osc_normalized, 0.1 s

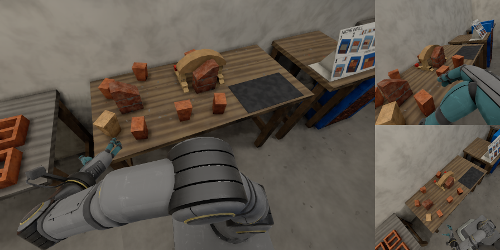R 265 379 288, 75 38 -54, 45 -89 -1, 81, tips 13 -10 103, 18 89 104, 3 89 105. Base. Head -8 55. Camera 10 150 731, 57 -8 -82, -13 -99 0

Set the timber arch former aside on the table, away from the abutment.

[0.000, 0.000, 0.000, 0.000, 0.000, 0.000, -1.00, 0.000, 0.000, 0.000, 0.000, 0.000, 0.000, 0.000, 0.000, 0.000, 0.000, 0.000, 0.000, 0.000, 0.000]
